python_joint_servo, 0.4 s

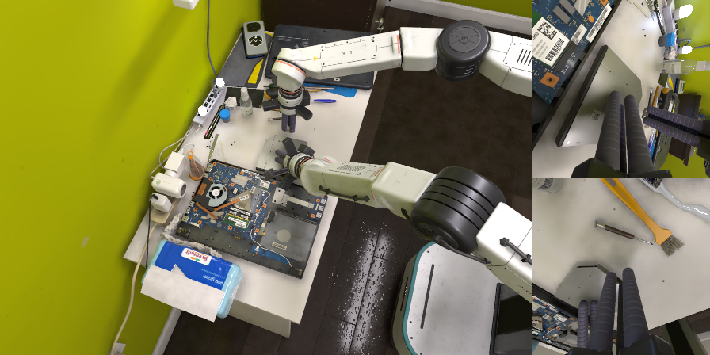R joints 85 17 74 35 80 89 -14, 807 -220 786, 0 9 -100, 6 -99 -9, 12. L joints 106 -17 14 67 152 -11 106, 800 -118 778, 60 -43 -67, 54 -39 74, 10. Torso joints 704. Camera 594 423 1805, 19 -40 -90, -94 -34 -5
right.servo_j([1.479, 0.302, 1.299, 0.612, 1.398, 1.551, -0.238])
right.gripper.move(0.012)
left.servo_j([1.849, -0.302, 0.248, 1.177, 2.645, -0.199, 1.858])
left.gripper.move(0.010)
torso.move(0.704)

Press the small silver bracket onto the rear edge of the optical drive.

right.servo_j([1.479, 0.300, 1.299, 0.608, 1.398, 1.551, -0.241])
right.gripper.move(0.009)
left.servo_j([1.862, -0.321, 0.235, 1.215, 2.670, -0.211, 1.864])
left.gripper.move(0.009)
